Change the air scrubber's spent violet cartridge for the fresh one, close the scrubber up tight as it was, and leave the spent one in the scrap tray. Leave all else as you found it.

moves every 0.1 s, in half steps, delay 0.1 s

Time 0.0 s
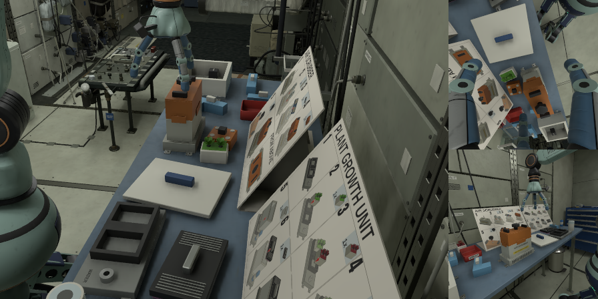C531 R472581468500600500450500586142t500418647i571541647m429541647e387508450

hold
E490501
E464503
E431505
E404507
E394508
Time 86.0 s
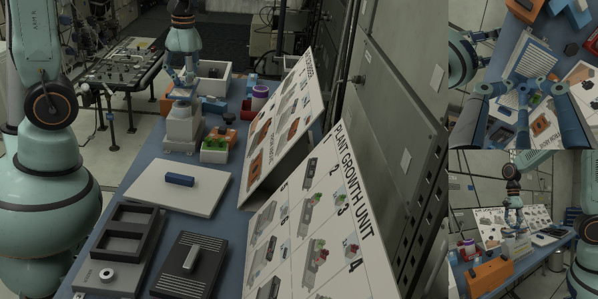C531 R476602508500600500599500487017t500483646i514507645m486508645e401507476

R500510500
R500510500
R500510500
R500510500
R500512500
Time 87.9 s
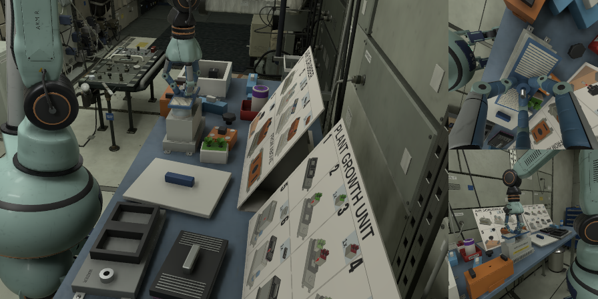C531 R476608508500600500599500487040t500471646i524513646m476514646e404507477

Rt500450496i547528494m453527494
Rt500470499i544526491m456525491
Rt500488500i521512496m479512496
Rt500503502i497498503m503499503
Ri487493506m513493506
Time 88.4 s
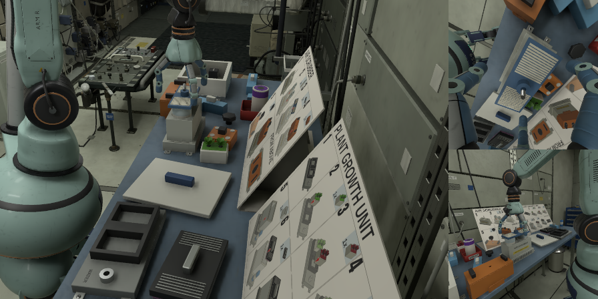C531 R476608508500600500599500487139t500430646i570541642m430541642e404507477

Ri489493505
hold
Ri497498501m503498501
R500498500
hold
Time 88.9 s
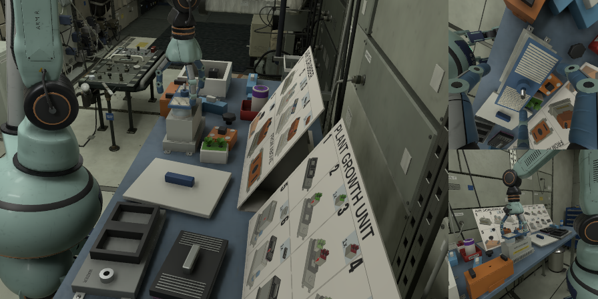C531 R476608508500600500599500487120t500432647i559534646m441534646e404507477

hold
R500492500
R500480502
R498470516
R498462543
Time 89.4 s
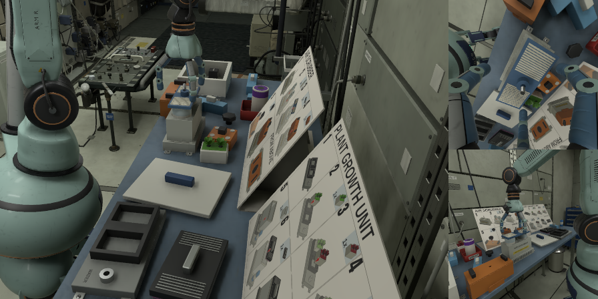C531 R476603510500600500599500487120t500432647i559534647m441534646e403507476

R495472567
R494494588
R493508598500498502500
R489512600
R487514599
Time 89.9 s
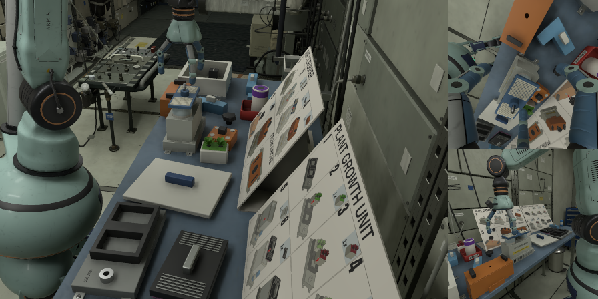C531 R474602533500600499599500488120t500432647i559534647m441534646e412508479

R485518597
R486532589502498500500
R486552575
R491560550
R495554525
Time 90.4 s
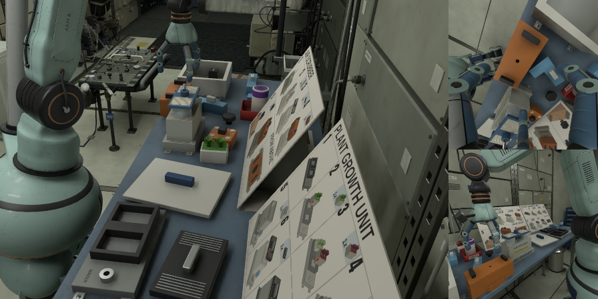C531 R470612554500600498599500489120t500432647i559534647m441534646e422512491

R499538508
R498524500
R500512500502500500500
R500506500
hold
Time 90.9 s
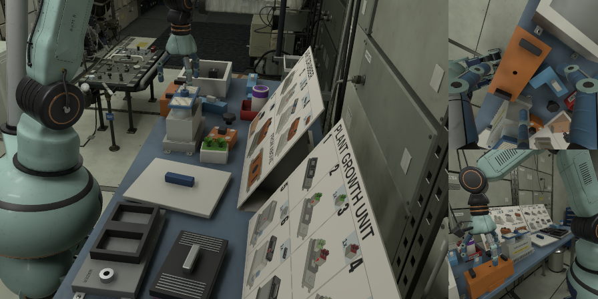C531 R470618555500600500599500489120t500432647i559534647m441534646e424513494

R500502500
hold
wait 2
R498508500
R496520503
R498538502
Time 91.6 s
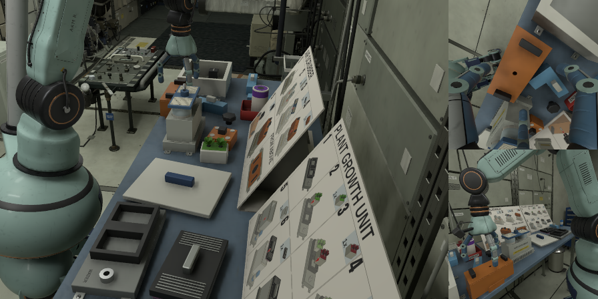C531 R469620555500600500599500489120t500432647i559534647m441534646e425514494

R500548500
R500542500
R500532500
R500520500
R500512500
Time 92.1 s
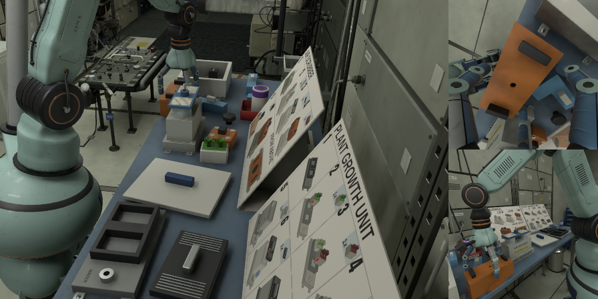C531 R469630555500600500599500489120t500432647i559534647m441534646e428516498

R500506500
hold
hold
hold
Rt500510500i489494500m511494500
hold
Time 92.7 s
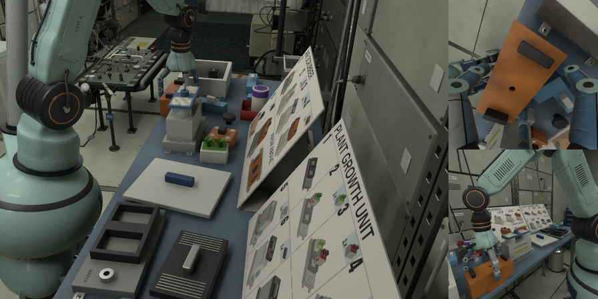C531 R469631555500600500599500489109t500437647i554531647m446531647e428516499

Rt500509500i490494500m511494500
Rt500494500i490494500m511494500
Ri489494500m511494500
Rt500497500i499499500m501499500
Rt500511500i493496499m507495499
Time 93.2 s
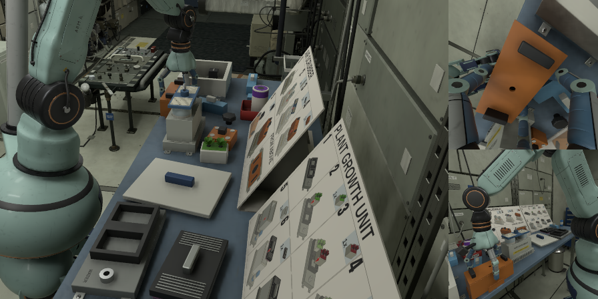C531 R469631555500600500599500489092t500436647i542525647m458525647e428516499

Rt500519500i486492498m514491498
Rt500520499i481489496m519489496
Ri486489497m514489497
R500492500t500521498i490488497m510487497
R500478500t500520499i494487498m506487498
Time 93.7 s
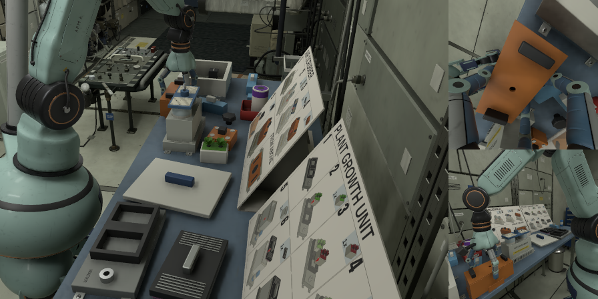C531 R469631555500600500599500489075t500441646i531523645m469523645e428516498

R500456500i494486498m506486498
R500432498
R499412496i495485498m505485498
R501402492
R506400483
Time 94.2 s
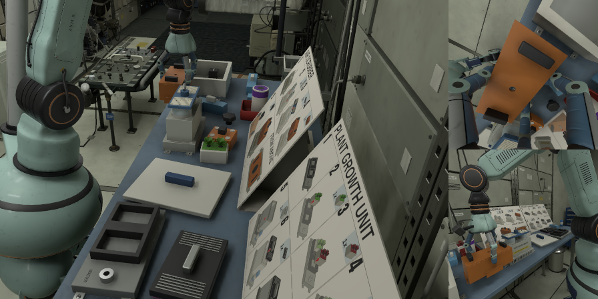C531 R470609554500600500599500489075t500440646i532523646m469523646e422512491

R508402473i496485497m504485497
R513408460
R517416445i497485497m503485497
R519428433i490490496m510490496
R520440423
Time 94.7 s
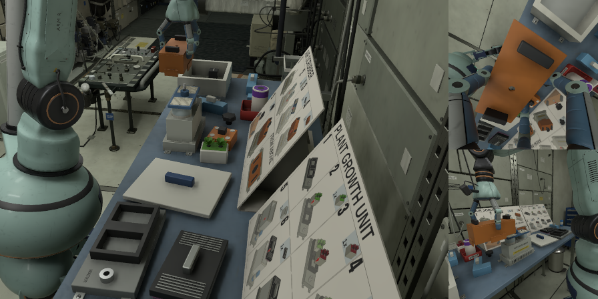C531 R474586540500600500599500489075t500440646i531522645m470523646e413509480

R521450414
R520462409
R519480405i493488498m507487498
R519498401
R517526415
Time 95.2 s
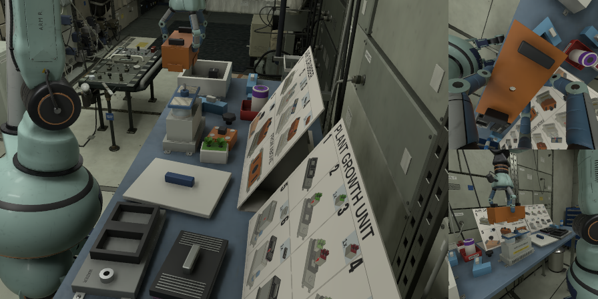C531 R479579517500600501599500489073t500441646i529523645m471523645e402507475

R512560438
R507572463
R504562481
R501542492t500520499i494487497m506486497
R500524498
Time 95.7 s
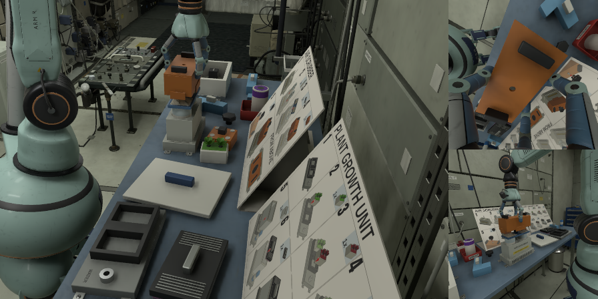C531 R481595507500600500599500489073t500441646i529523645m471523646e402507477

R500514500
hold
R500502500
Ri495486498
hold
hold
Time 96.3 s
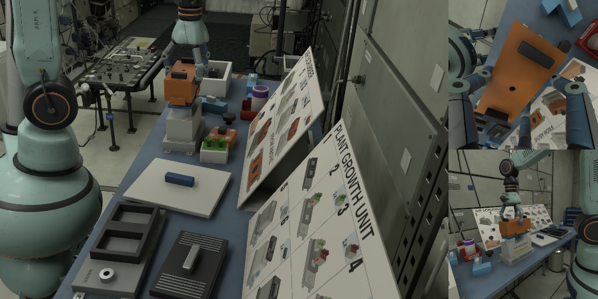C531 R481596507500600500599500489073t500440646i529523646m471523646e403507477

R500500500m505486497
R500502500
R500504500
R500508500
R500510500
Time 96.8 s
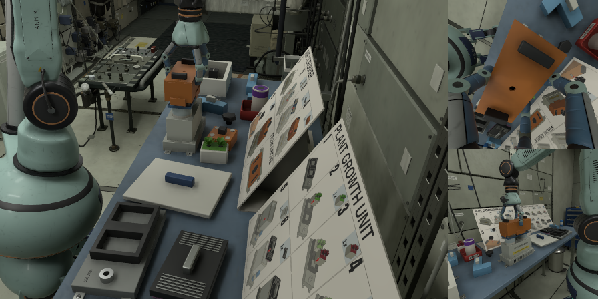C531 R481598507500600500599500489073t500440646i529522646m471523646e403507477

R500510500
R500510500i496486497m504485497
R500510500
R500510500
R500508500
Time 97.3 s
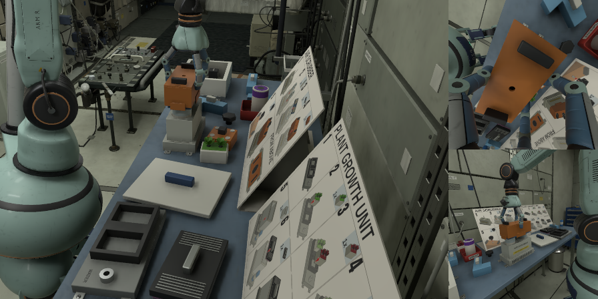C531 R481601507500600500599500489073t500440646i529522646m471522646e404507477

R500508500
R500510500i492490497m508490497
R500510500
R500510500
R500510500
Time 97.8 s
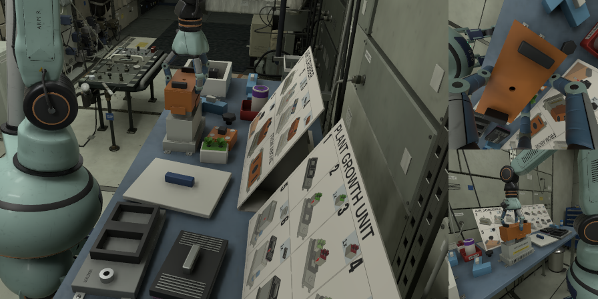C531 R481604507500600500599500489073t500440646i529523645m471523646e405507478

R500510500
R500510500
R500510500
R500510500
R500510500
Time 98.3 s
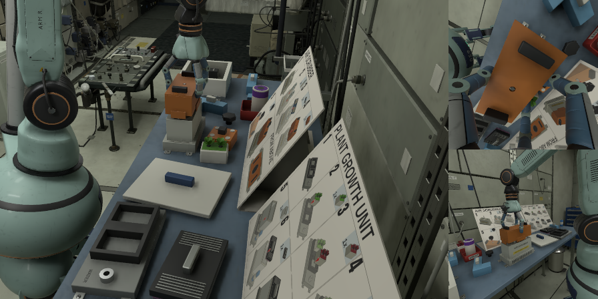C531 R481607507500600500599500489073t500441646i529523645m472523646e407508478

R500510500
R500510500
R500510500
R500510500
R500506500
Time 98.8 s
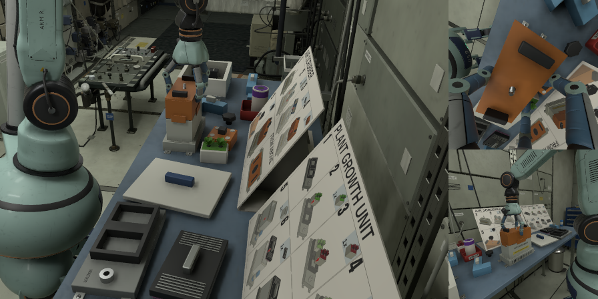C531 R481610507500600500599500489072t500440646i528523645m472523645e408508479

hold
R500500500
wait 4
Ri494488497m506488497
Rt500510500i497494499m503494499
Rt500501500i499500500m501500500
Rt500498500i502501500m498501500
Rt500496500i504502500m496502500
Rt500491500i517506501m483506501
Rt500483500i532514500m468514500
Rt500490500i525509500m475509500
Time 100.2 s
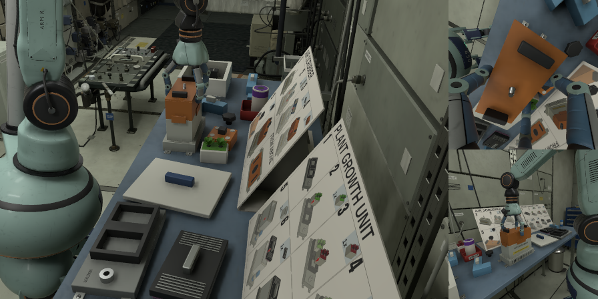C531 R481610507500600500599500489091t500433646i538527646m462528646e408508479

Rt500499500i514504500m486504500
Rt500508500
Rt500508500m499499500
hold
Ri500499500
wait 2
R500492500
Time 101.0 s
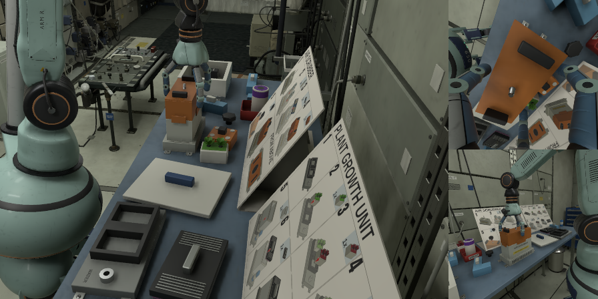C531 R481610507500600500599500489118t500433646i558533647m442534646e408508479

R500478500
R500460500
R498444500
R498450500
R500474500
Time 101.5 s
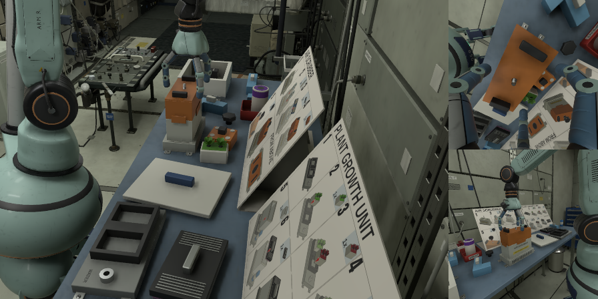C531 R481599507500600500599500489118t500433646i558533647m442534646e403507477

hold
hold
hold
R502488502500494500500t500511500i490494500m511493500
R507474505500484500500
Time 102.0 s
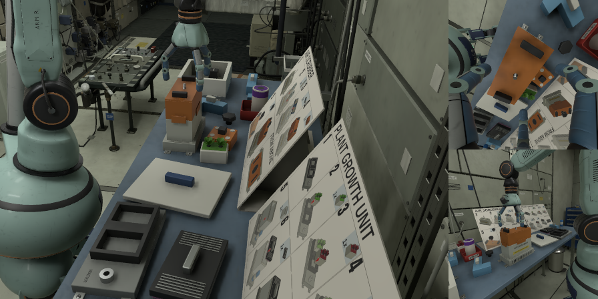C531 R481598507500600500599500489117t500434646i557533647m443534646e403507477

R516474512500460500500t500510500i490494500m510494500
R527482521500434500500t500505500i490494500m511494500
R532496526500420500500t500504500i490494500m511494500
R534508530500414500500t500505500i490494500m510494500
R534512530500414500500t500507500i490494500m510494500
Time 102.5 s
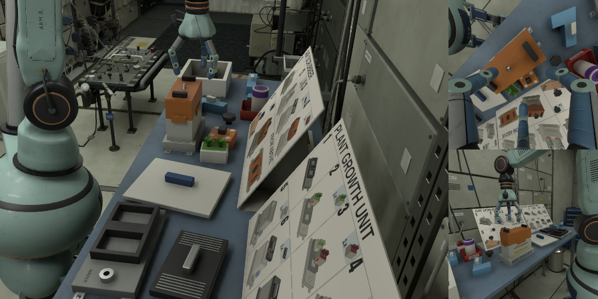C531 R487593512500600500591500541082t500447646i541524647m460523646e410508479

R534514528500414500500t500509500i496498500m504497500
R534514528500412498500t500512500i495498500m504497500
R532516530500412498500t500508500i499500500m501500500
R532518530500414500500t500502500i493496499m507496499
R532522530500414500500t500504500i497498500m502499500
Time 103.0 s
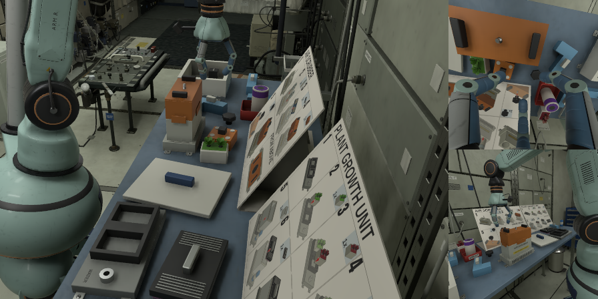C531 R497598521500600499523501597061t500460647i533519647m468519646e421511485

R532528530500414500500t500504499i495497499m505497499
R532534530500414500500t500511498i490494497m510494497
R532546530502414500500t500502500i501500500m499501500
R530560530502416500500t500499501i504502501
R526580525500430498500
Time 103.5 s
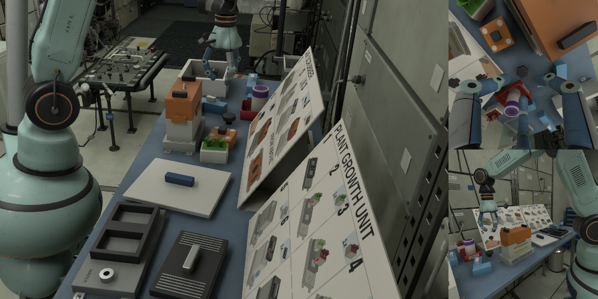C531 R506610529499600500445500584050t500466646i528516646m472516646e433516491

R519592520500448498500
R510580511502472500500
R503562504502490500500
R500538500
R500522500
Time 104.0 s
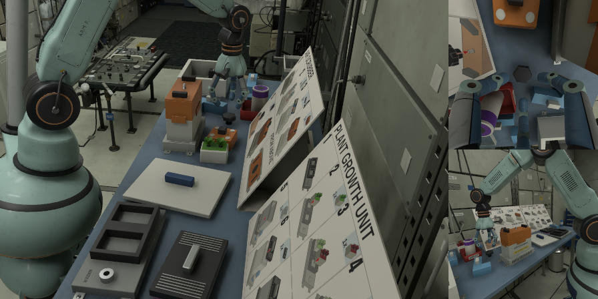C531 R508629532499600500426500567055t500464647i531518647m470518646e442521496

R500510500
R500506498
hold
R500500500
hold
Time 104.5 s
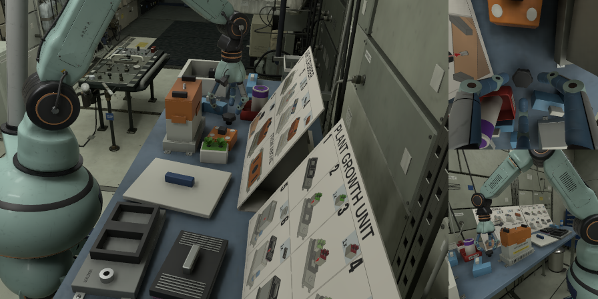C531 R508630532500600500426500567055t500464647i531518647m470518646e442522496

hold
R500506500500512500500
R502514498500524500500
R502526498500520500500
R500534498500510500500
R500528500500504500500
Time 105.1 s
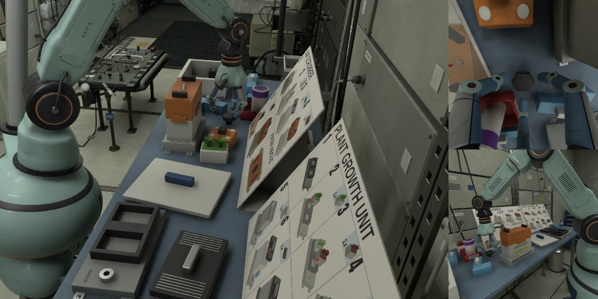C531 R508635532500600500436500576055t500464647i531518647m470518646e444523497

R500516500
R500508500
hold
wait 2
Rt500512500i490494500m509494500
hold
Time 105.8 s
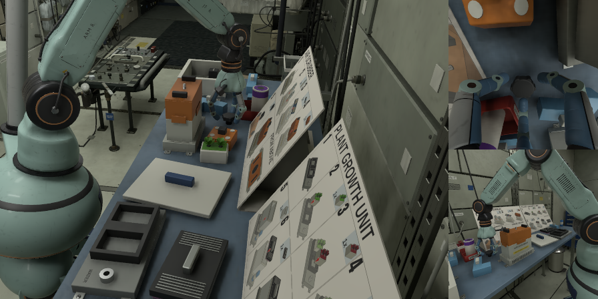C531 R508638532500600500436500577052t500467647i530517647m471517646e445524498

Rt500512500i489494500m510494500
Rt500503499i496498499m504498499
Rt500510495i488493494m513493494
Rt500518491i478487487m522487487
Ri478487487m523487487
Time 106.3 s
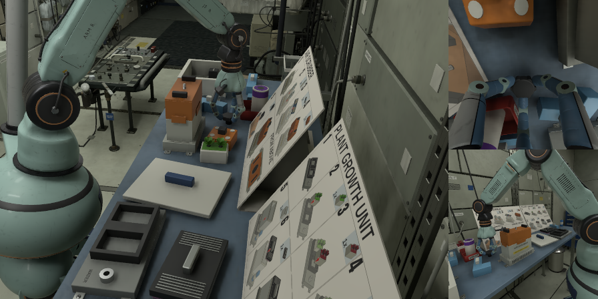C531 R508638532500600500436500577033t500476646i521512646m478513646e445524498

Rt500513495i483491492m517490492
R500492500
R500478500
R498454498t500514494
R496428497500498500500
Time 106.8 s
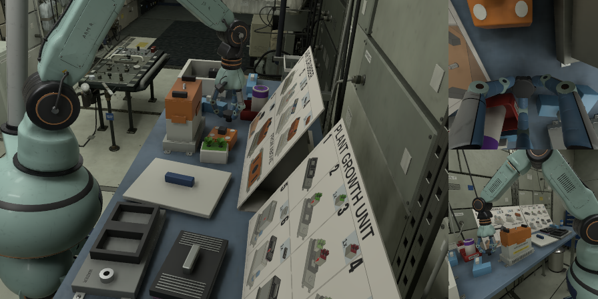C531 R508630532500600500436500577033t500476646i521512646m478512646e443522497

R491408493500492500500
R484400488500486500500t500515494i482490491m519489491
R478398483498478500500t500517492i480488489m521487488
R470400474498470500500t500519491i477487487m524486486
R459408467500460502500t500520491m525485486
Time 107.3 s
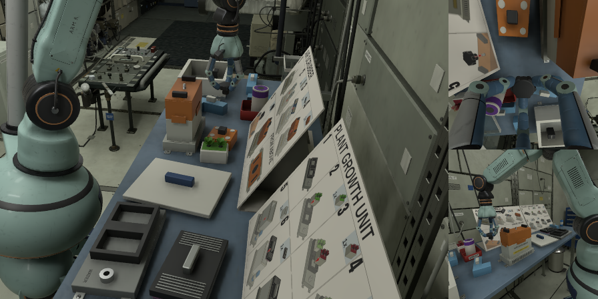C531 R502603527501600500422501562032t500477646i521512646m478512645e429514489

R448416461500450502500i476487486
R439428454498442500500t500519491
R428442447498432500500
R422462444498426502500
R420482444498426502500
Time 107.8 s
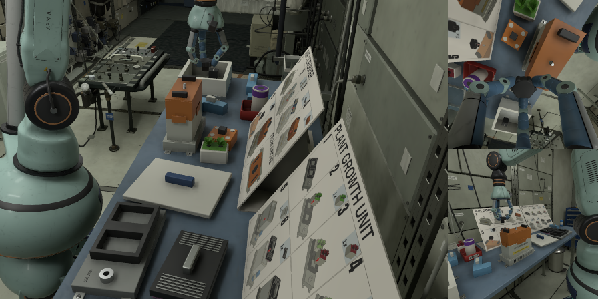C531 R484587513501600500400501506032t500477646i521512645m478512646e408508478

R435506454498440502500
R460530473498462502500
R482538488498482502500
R496528497500494500500t500517492i480488489m522487488
R498516500t500514494i482489491m519488490
